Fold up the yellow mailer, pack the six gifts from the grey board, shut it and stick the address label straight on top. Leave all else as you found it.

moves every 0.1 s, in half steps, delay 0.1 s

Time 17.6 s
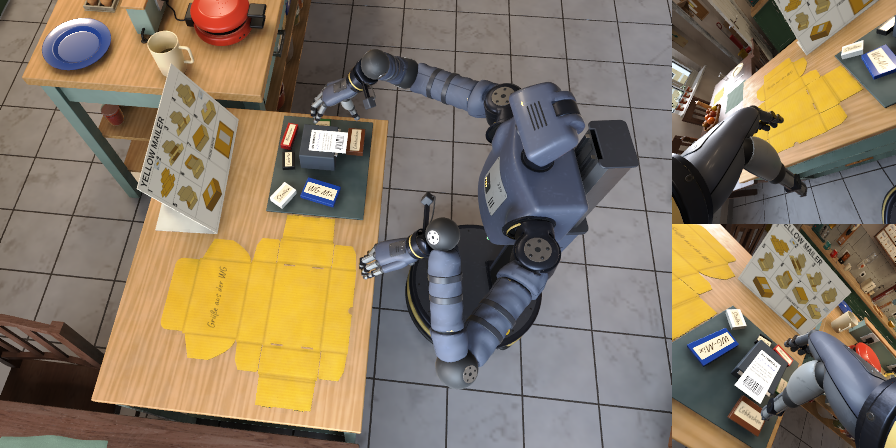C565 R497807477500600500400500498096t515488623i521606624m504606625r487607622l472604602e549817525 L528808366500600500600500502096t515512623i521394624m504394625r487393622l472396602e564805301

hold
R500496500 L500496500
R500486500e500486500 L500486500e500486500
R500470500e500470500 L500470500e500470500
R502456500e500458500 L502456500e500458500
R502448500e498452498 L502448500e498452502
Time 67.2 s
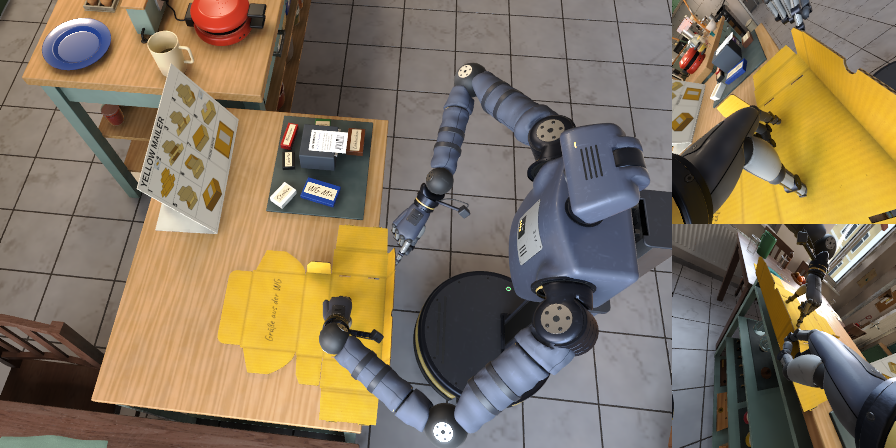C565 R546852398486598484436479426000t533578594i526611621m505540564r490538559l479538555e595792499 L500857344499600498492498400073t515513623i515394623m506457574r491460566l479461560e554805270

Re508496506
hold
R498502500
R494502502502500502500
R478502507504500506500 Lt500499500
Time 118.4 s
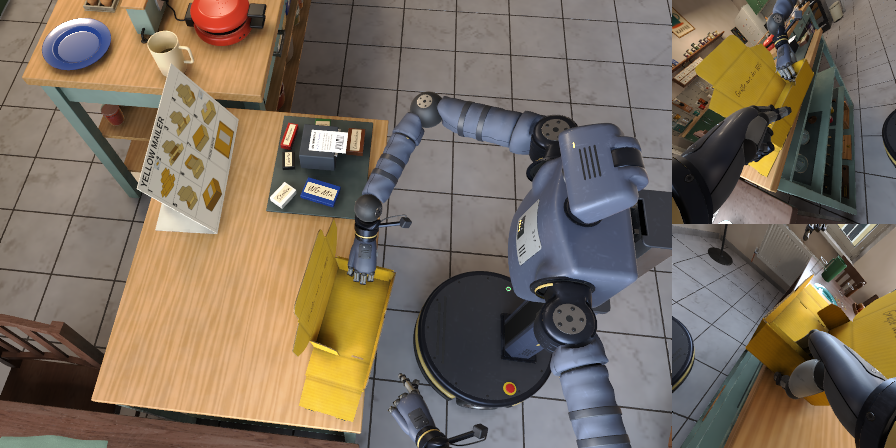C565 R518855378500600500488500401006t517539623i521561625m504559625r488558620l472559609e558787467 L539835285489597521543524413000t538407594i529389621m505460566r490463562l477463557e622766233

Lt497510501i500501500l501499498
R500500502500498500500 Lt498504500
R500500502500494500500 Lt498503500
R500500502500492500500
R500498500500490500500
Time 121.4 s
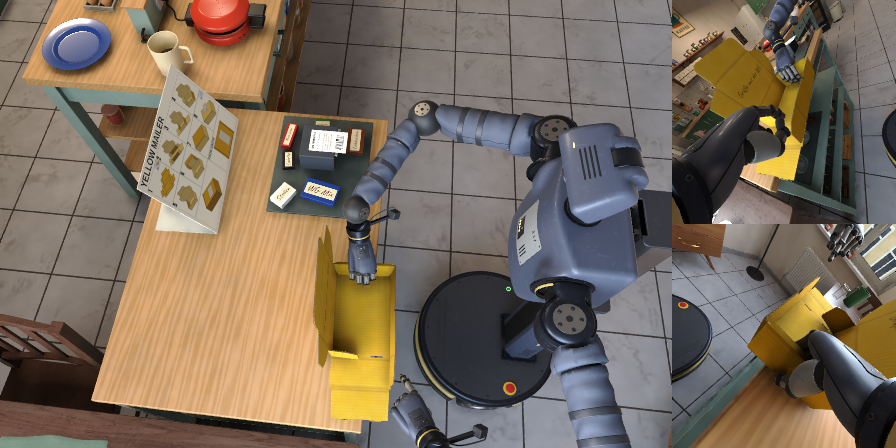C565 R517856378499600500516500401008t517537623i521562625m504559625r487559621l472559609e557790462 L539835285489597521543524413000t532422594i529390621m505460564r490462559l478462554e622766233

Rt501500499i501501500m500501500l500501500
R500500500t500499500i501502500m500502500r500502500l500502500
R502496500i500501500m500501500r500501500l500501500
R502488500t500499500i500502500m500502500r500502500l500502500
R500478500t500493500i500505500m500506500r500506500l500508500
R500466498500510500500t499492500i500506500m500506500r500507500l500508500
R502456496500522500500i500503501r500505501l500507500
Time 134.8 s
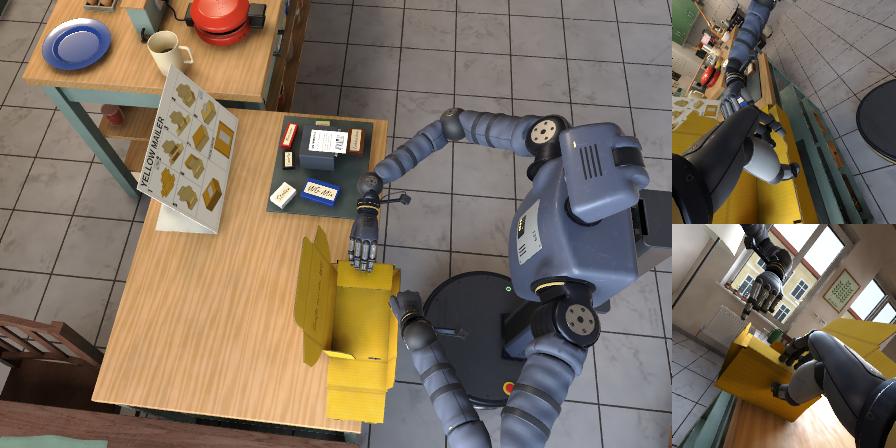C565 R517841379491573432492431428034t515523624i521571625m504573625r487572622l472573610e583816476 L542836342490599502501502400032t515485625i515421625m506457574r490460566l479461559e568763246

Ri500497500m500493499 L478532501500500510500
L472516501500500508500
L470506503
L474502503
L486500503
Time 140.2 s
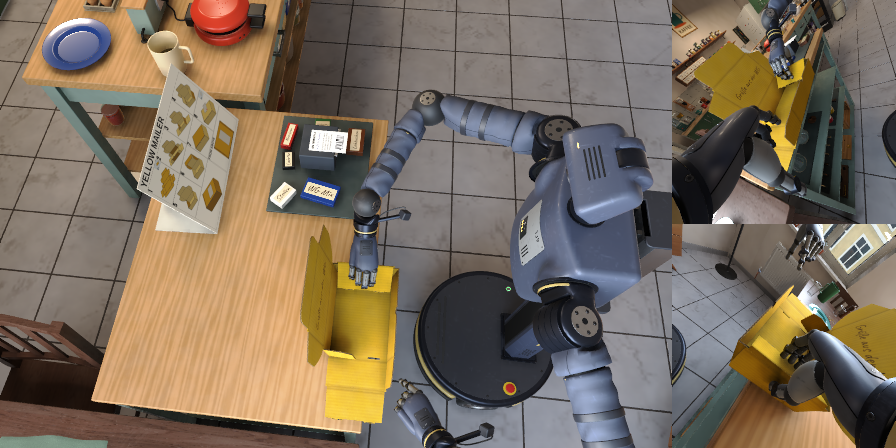C565 R517846374496599491499491400041t518523624i520579626m502578623r487573622l472567610e558785467 L542835285488597521545524414072t515512623i515394623m506457574r490460566l479461559e629779235

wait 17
R505554520514498493500
R503540516510498496500e496502492
R500526510506498498500r500498500e498500496
R498514506504498498500m502492501e498496498
R498508504504500500500t497505499i500490499m501493501r500501500l500502500
R498504502504500500500t497500499i500496499m501497500r500504500l500508500
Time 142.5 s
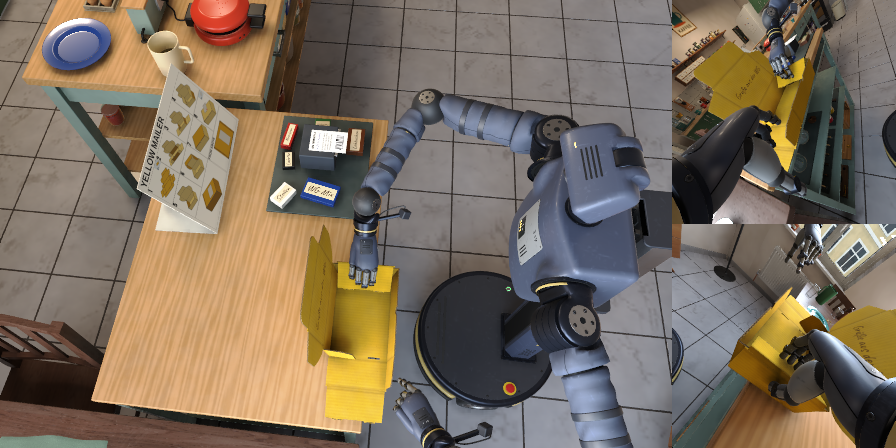C565 R517845374496599488499488401040t518521625i521577626m503577625r487571622l472567610e559785469 L541835286488597521545524414072t515512623i515394623m506457574r490460566l479461559e629779235

R498504502t497496500i500500499m501500500r500506500l500511500
Rm501501500l501509499
Rt498497500i500501500
Rt499499500m500501500l500502500
hold
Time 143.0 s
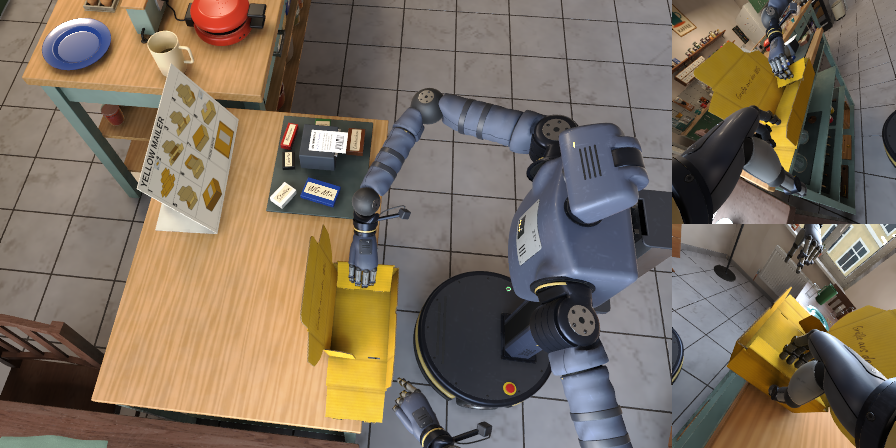C565 R517845374495599489499489401046t515516624i521578625m504577625r487577622l472580609e559785468 L541835286489597521545524414072t515512623i515394623m506457574r490460566l479461559e629779235

hold
hold
Ri500499500
Rm500499500
R500504504
hold
hold
Ri500498500
Rm501498500
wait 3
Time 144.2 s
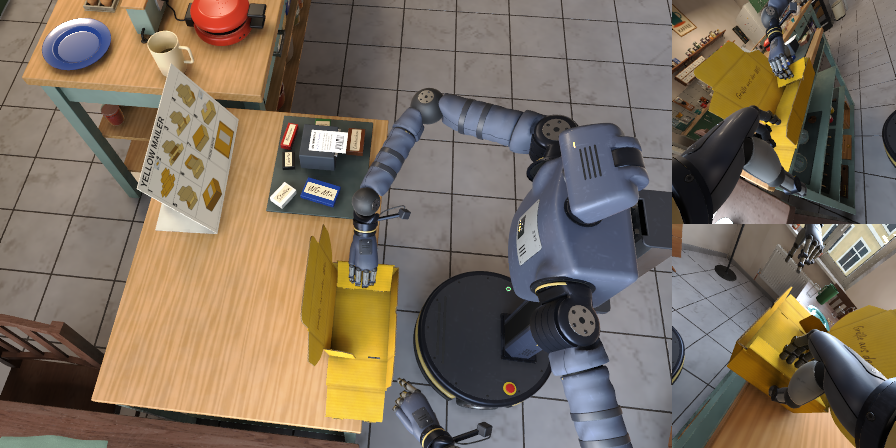C565 R517845374495599489499489401046t515516624i521577625m505577625r487577622l472580609e559784468 L541835286489597521545524414072t515512623i515394623m506457574r490460566l479461559e629779235

R500504502
hold
Rm500499500
Rm499499500
hold
hold
hold
hold
hold
hold
hold
hold
hold
Ri499499501
hold
Rm501499500
Ri500499500
hold
Ri501499499
hold
Rm500499500
hold
Rm499499500
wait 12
R500502508486506499500t500503500r500495500l500494500 L489498517496508508500t500497501i500503501
R501498512472510497500t500507499i500497500m500498500r500494500 L477496531491516518500t500492502i500508502
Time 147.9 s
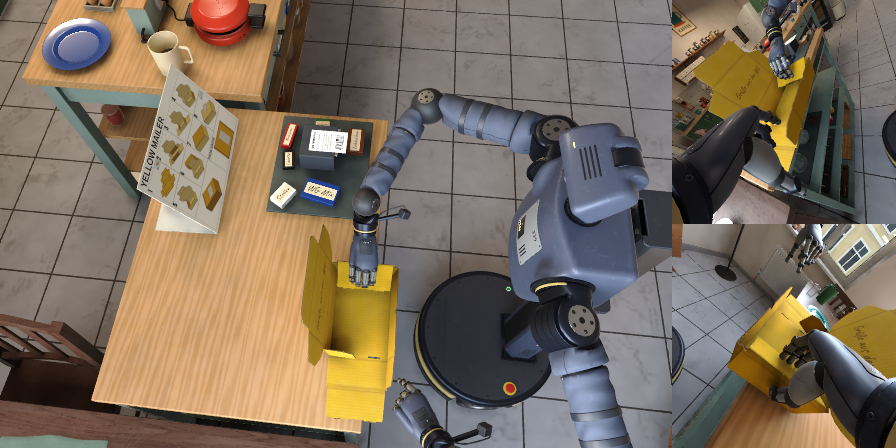C565 R517845374495599489500489401046t515516624i521577625m504577625r487577622l472580609e559785468 L541836286488597521545524414072t515512623i515394623m506457574r490460566l479461559e629779235

R503496516468512498500t500508499i500496500 L468492542487520525500t500490503i500510503
R503496516466512500500t501507499i500495499m500497499l500498500 L466492544487522527500t500495501i500506501
R503498512466510500500i500495499r500498500l500498500 L466494542487524527500t500497500i500505500
R504498510466506502500t501504500i500495500m500497500r500498500l500497500 L466494542487524527500t500495499i500506499
R503500512466504502500r500498500 L466494542487524527500t500492499i500503499e444474497
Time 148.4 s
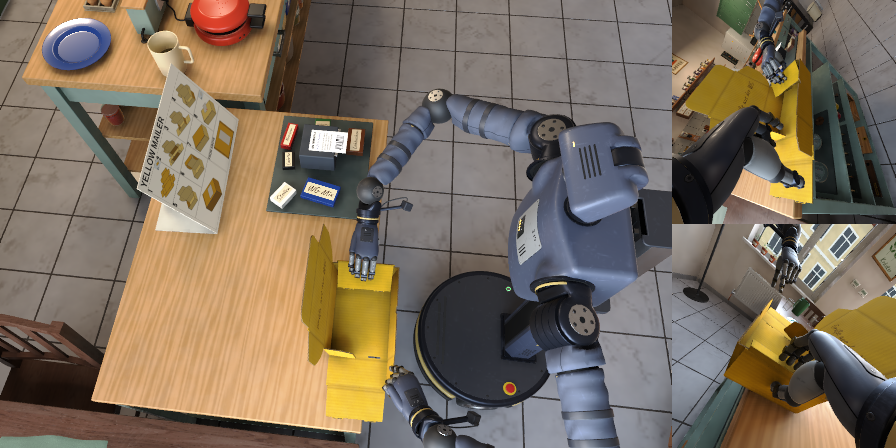C565 R518844376494591460490459409035t515523624i521573625m504574625r487571622l472573609e572801478 L531834296470594514520521404056t515502625i515406626m506457574r490460566l479461559e616776233

R501500514464502504500t500504500m500498500r500498500l500498500 L466494542487524527500t500491500i500504500e444472499
R501502514464500506500t500505499i500496499m500497500r500496500l500497500 L464494542489524527500t500496500i500506500
R503502512466500504500t500505499i500496499 L462494542489522527500t500493500i500506500
R502502506478500503500i500496499m500497500r501497499l501498500 L462496542487522527500t500497500i500505500
Rr501497499l501498500 L464500540487522527500t500494500i500506500
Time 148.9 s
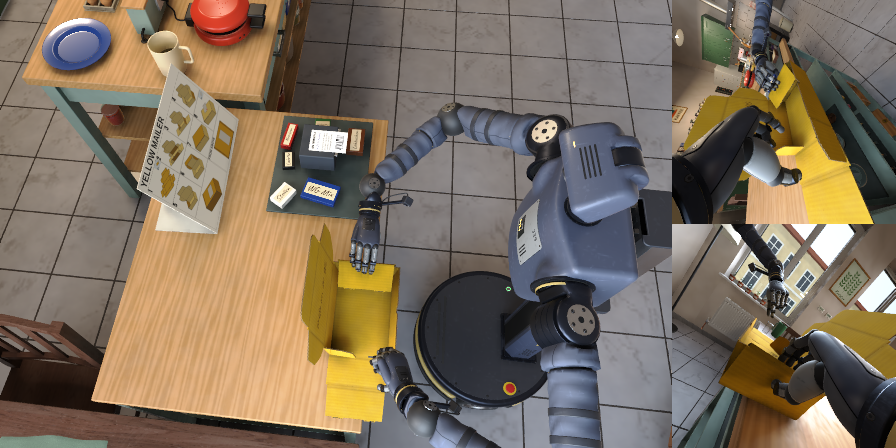C565 R518843378491574434490433426028t515527624i521569625m504570625r487568622l472569609e583816477 L520832308450586513495512401041t515491625i515415625m506457574r490460566l479461559e600770233

Ri500497500 L460518536489520523500t500492500
Rt500504500 L455536530493516518500t500491500i500505500
Rm500498500 L457550522496510510500t500498500i500505500
Rr500499500l500499500 L463558512t500498500i500505500
Rt500502500i500498500 L466556508t501497500i500505500
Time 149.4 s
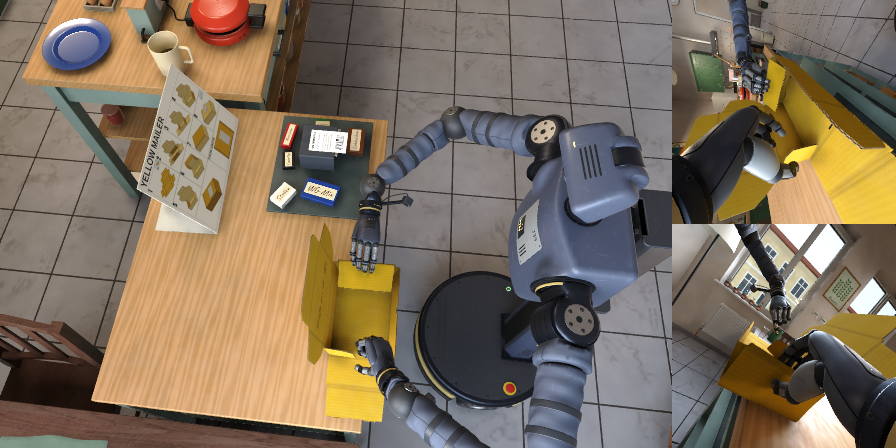C565 R518843378490573433491432427027t515527624i521568625m504569625r488567622l473567609e583816477 L510838315439578515480502402029t515483625i515422625m506457574r490460566l479461559e586768237

Rt500501500i500499500m500499500 L468550508t500492500i500508500
Rt499500500 L472542507t500488500i500510500
R500502500 L478532507t501492499i501507499r500500499
Rt500499500i499500500 L488518503t502481495i503518495m500500498r500500497l500500498
Lt503472489i504528489m500500497l500500497
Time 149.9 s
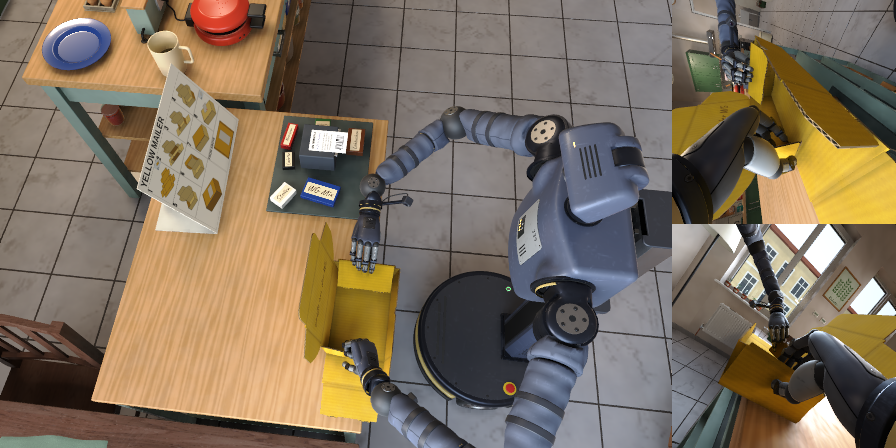C565 R518843378490573433491432427028t515526624i521569625m504569626r488567622l473566609e583816477 L502851318439578515479502402011t515471624i516435625m507457573r490460566l479461559e574773242

Rm500500499 Lt502476490m500500497r500500497l501500497
Lt502482492i503516493m500500497r500500497l501499498
Lm500500497r500500497l501499498
Lt501487495i502512495m500500497r500500497l500500498
Lt501494499i501505499m500500497r500500497l500500498
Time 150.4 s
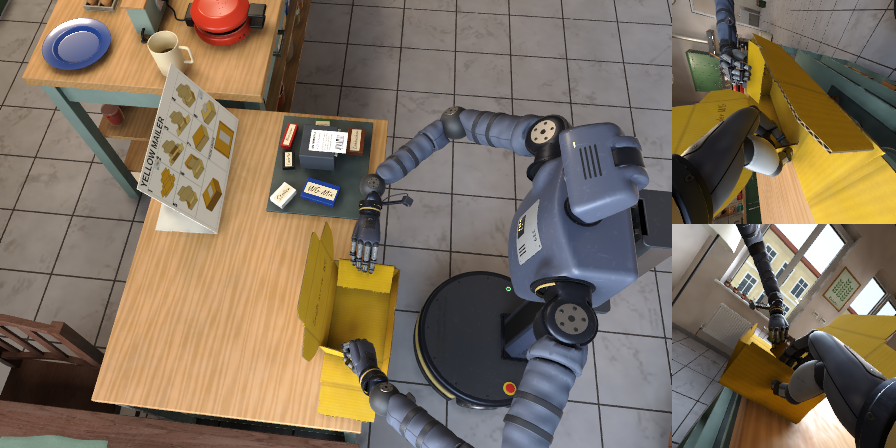C565 R518843378490573433491432427029t515525624i520569625m504569625r488567622l473566609e583816477 L502852318439578515479502402000t516460621i517448622m507456568r490460561l479460555e574773242

Lt501496499i501503499m500500497l500500498
Lt501493498i501506498m500500497r500499498l500499498
Lt501492498i501507498m500500497l500499498
Lm500499498r500499499
Lr499499499l500499499
Lt501491497i501508497
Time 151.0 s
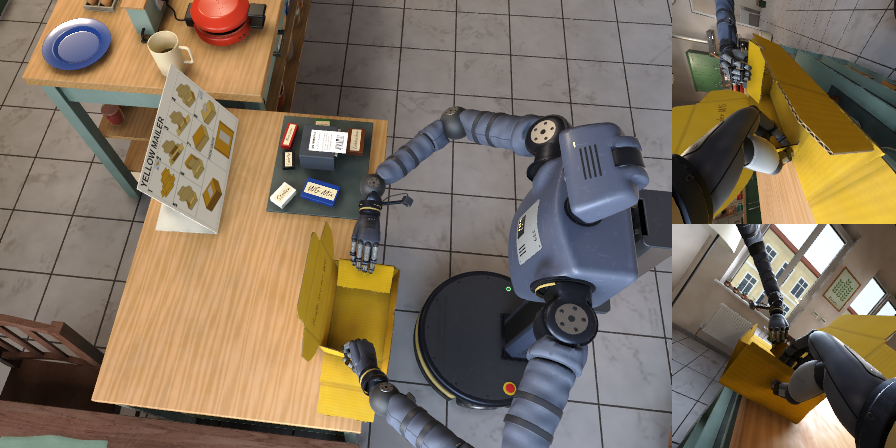C565 R518843378490573433491432427029t515525624i520569626m504569625r488567622l473566609e583816477 L502851318439578515480502402000t516461623i517447623m507456563r490459557l478459551e574773242

Lr500499499
Lr500498499
L504500498
hold
L504500498
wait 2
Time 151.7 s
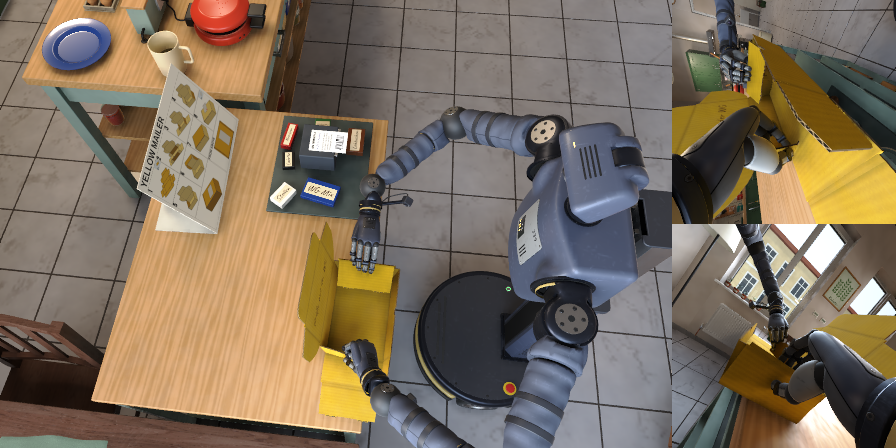C565 R518843378490573433491432427029t515525624i520570626m504569625r488567622l473566609e583816477 L502851317439578515480502402000t516461623i517447623m507455563r490457556l478458551e575773242

hold
R504496502498506500500 L506510500500508510500
R508492504496512500500 L512520499501516520500
R508494504 L514526499501510522500t502489496i502510496
Rt500498500i501500500m500501501r500503500l500506500e502494508 L512524501501500518500t502486495i503513495
R500500500500502500500r500504500 L508518502500496510500t502483493i503516493
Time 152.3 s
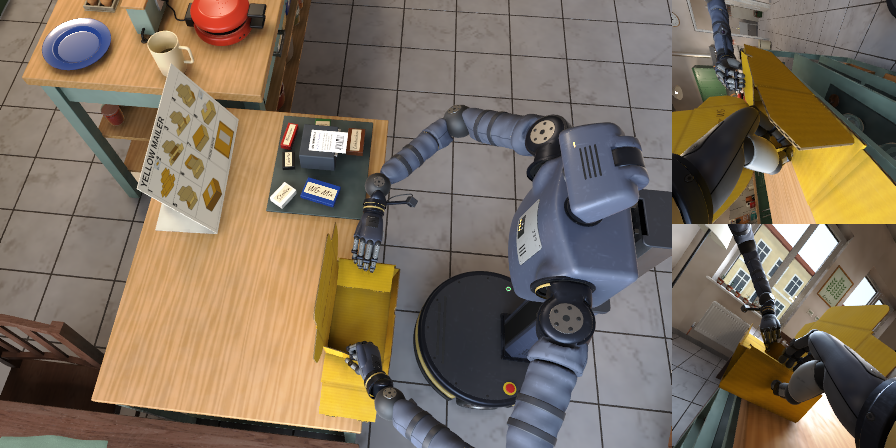C565 R520842379487572432487431429029t515525624i520569626m504569625r488567622l473566609e586816479 L504855317431570519473500404000t515460623i517447623m507455563r490457556l478458551e579779241

R498500500502500498500t500499500m500500501 Lt503481492i503519491
R498504494514500495500m500499500r500501500 L502506500500500500500t504478490i502522488
R498510490528500495500 Lt506475488i504524487
R497512488536500494500 Li505523487
R498514490538500492500 Lt506474487i504524486
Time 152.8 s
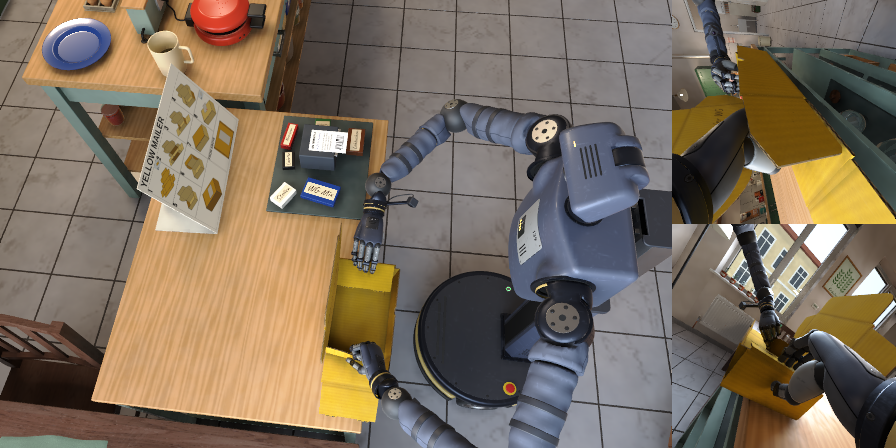C565 R519843378488581442485441421032t515524624i521571626m504571626r488571622l473572609e579807481 L504855318428567519474499403000t514460622i517448623m507455563r490457556l478458551e580779240

R496512490536500492500m501498499
R496512492534500494500e447428487
R498508494522500497500i499498499e465448490
Rm500498500
R500502502 L502506500
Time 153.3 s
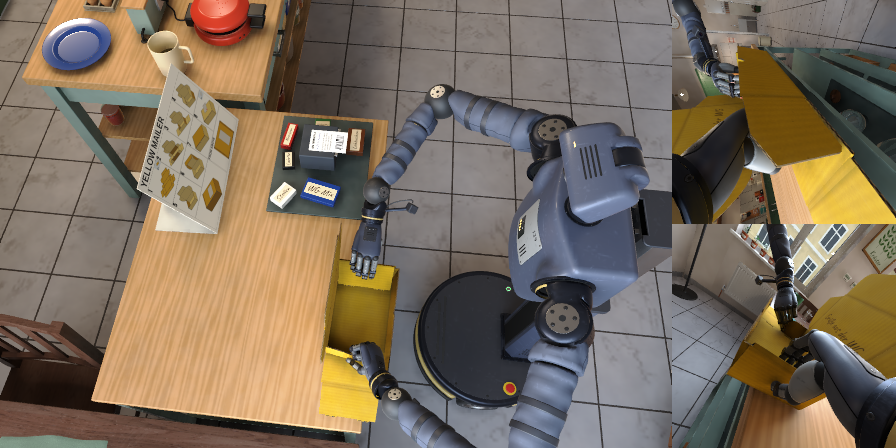C565 R519846377492593465483464408031t515524624i521570625m505570625r488571622l473572609e569793479 L504855317428567519474500403000t514459622i518448623m507455563r490457556l478458551e580779240

hold
Ri500498500
Lt507474488
R500504500502500498500
R498510498512500495500
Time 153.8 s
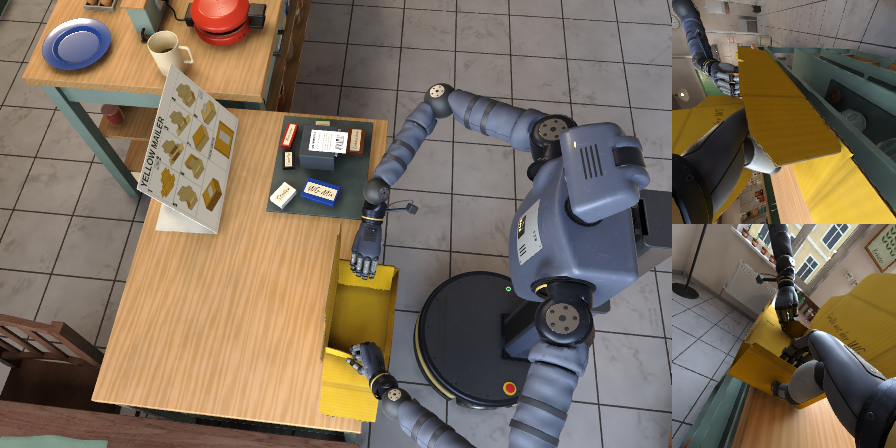C565 R519846377493594466483465408031t515524624i521570625m504570625r488571622l473572609e569793479 L504855317428567519474500403000t514459622i518448623m507455563r490457556l478458551e580779240

R498516494522500495500m500497500
R498520494526500495500i501498500
R500520498524500495500
R500514502i500497500m499496499
R500512506506500498500r500499499
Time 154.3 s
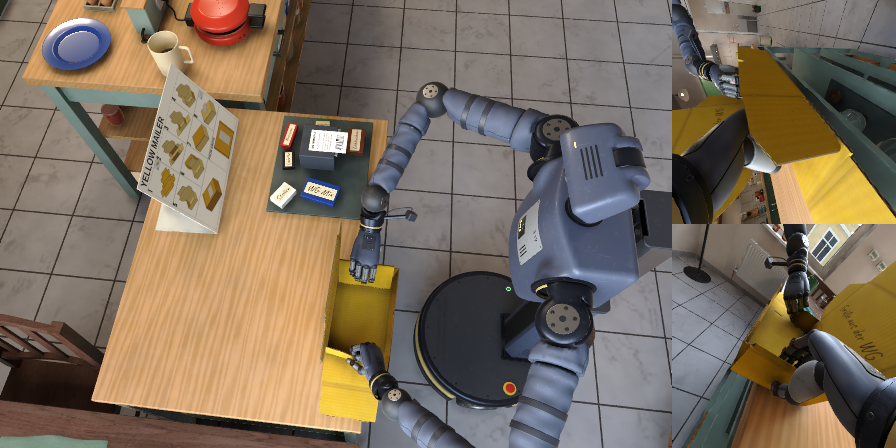C565 R519849376496598482482482403032t515524624i522570625m504571626r488571622l473572609e562785474 L504855317428567519474500403000t514459623i518448623m507455563r490457556l478458551e580779240

hold
Ri500497500
Lt508474487i504525486
R500510502504500498500t500502500
R500518500512500497500i500497499m501496499
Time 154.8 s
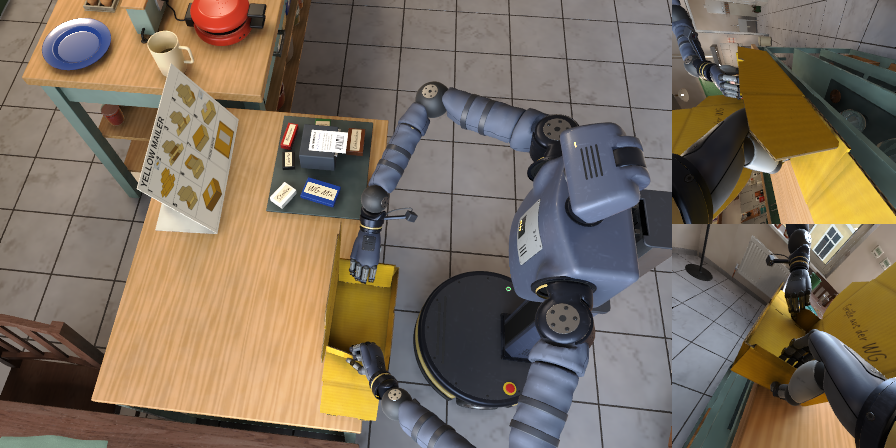C565 R519849376496599483482483403032t515523624i521570626m503570625r488570621l473572609e562784473 L504855317428567519474500403000t514459623i517448623m507455563r490457556l478458551e580779240

R500528498520500495500
R498532498522500495500i500496499r500500501e474476467
R500532502520498495500t501511498i500493499m500496500l500495500
R502524508514494495500t502524493i499488497m500493498r500498500
R503520514506492496500t504536488i499482495m500490497r500495499
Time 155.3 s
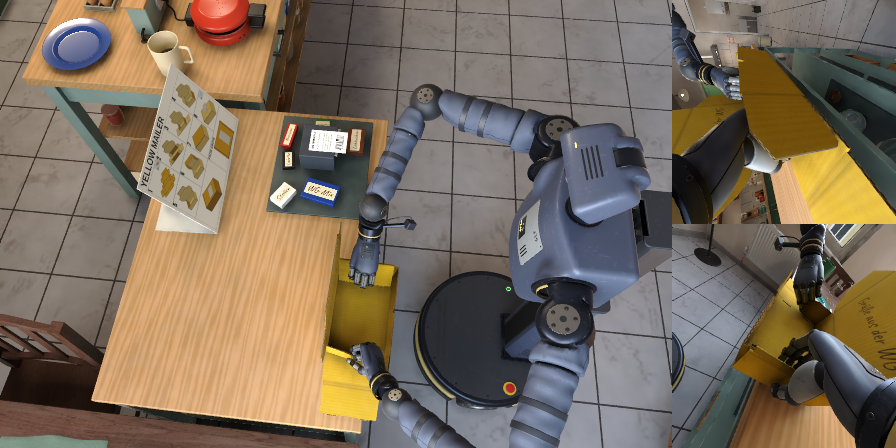C565 R518852375498600497483497402035t515521625i521570625m504572625r488571622l473569610e557779467 L504855317428567519474499403000t515459623i517448623m507455563r490457556l478458551e580779240

R503518514504492496500i499480495
R505514514504492498500m501488497
R505510512504494498500t502530489i499478494r500494499
R505508512504494496500m501487496
R502506510 Lt509474487
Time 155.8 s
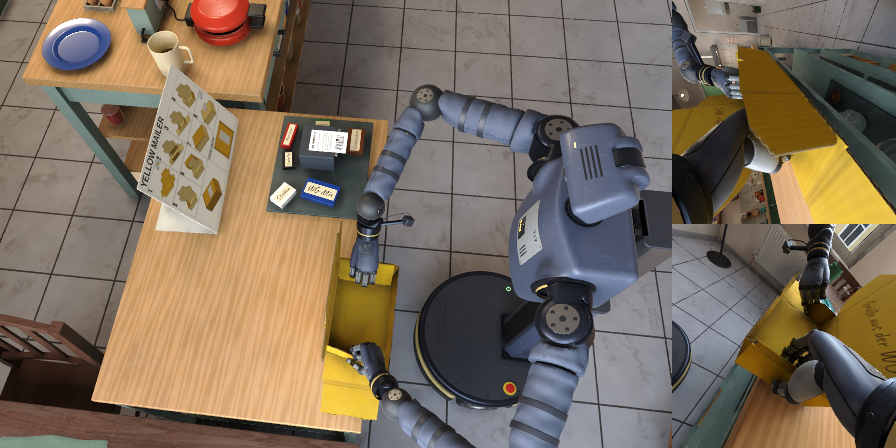C565 R519852377499600498489497401032t516526624i520572626m504573625r487570622l473567609e557780467 L504855317428567519474500403000t515459623i517448623m507455563r490457556l478458551e580779240

R500504508
R500502506
hold
R500508504
R500512502t500530489r501495499
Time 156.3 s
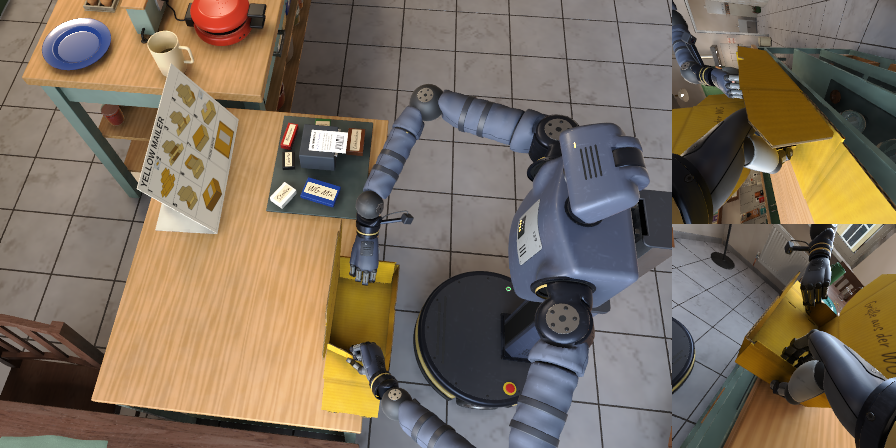C565 R519852378500600498490498401031t516526624i520572626m504572625r487569622l473567609e557780468 L504855317428567519474500403000t515460623i517448623m507455563r490457556l478458551e580779240

R500516504
R500520504
hold
hold
R500512502500502498500t502531488i500480495m500490498
R502506502500506498500t502524492i500485496m500493498r500497499
